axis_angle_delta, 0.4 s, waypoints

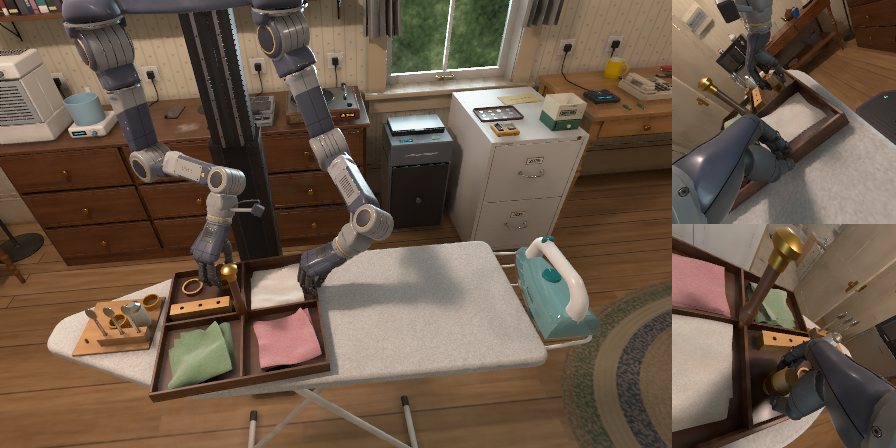R 404 1 921, 0 0 -100, 86 -50 0, 35, tips 15 22 124, 24 72 125, 6 72 125, -10 42 59, -21 41 53. L 446 233 906, 0 -14 -99, 1 99 -14, 1, tips 16 -40 125, 21 -55 126, 5 -55 126, -13 -54 122, -28 -51 108. Base. Camera 1123 263 1649, -77 3 -64, 8 100 -5

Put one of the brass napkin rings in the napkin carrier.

right position: 0.0 0.0 -1.6; rotation: 0.73 0.43 -0.53 0.3; gripper: 2.0; thumb: 0.0 0.6 -0.1; index: -0.1 -0.2 0.0; middle: 0.0 -0.3 -0.1; ring: -0.1 -0.1 0.0; little: 0.0 0.0 -0.1
left position: 0.0 0.0 0.0; rotation: -0.97 0.14 0.21 0.3; gripper: 0.0; thumb: 0.2 -2.0 -0.8; index: -0.1 1.6 -0.6; middle: 0.0 0.4 -0.2; ring: 0.0 0.1 0.0; little: 0.0 0.0 0.0
